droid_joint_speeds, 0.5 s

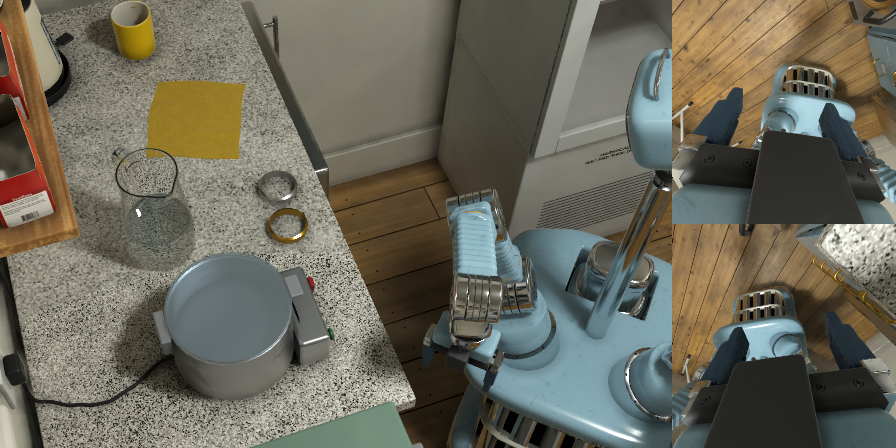R joints -19 13 8 58 -22 116 19, 425 -203 907, 0 0 -100, 0 -100 0, 94. L joints -24 13 2 59 -21 116 18, 425 202 906, 0 0 -100, 0 -100 0, 94. Torso joints 199. Camera 1184 -88 2334, -53 -24 -81, -43 91 1

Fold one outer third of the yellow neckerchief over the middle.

[0.11, -0.02, 0.13, 0.07, -0.02, -0.04, 0.03, 0.00, 0.01, -0.02, 0.00, 0.06, 0.00, -0.04, 0.00, 0.00, 0.092]
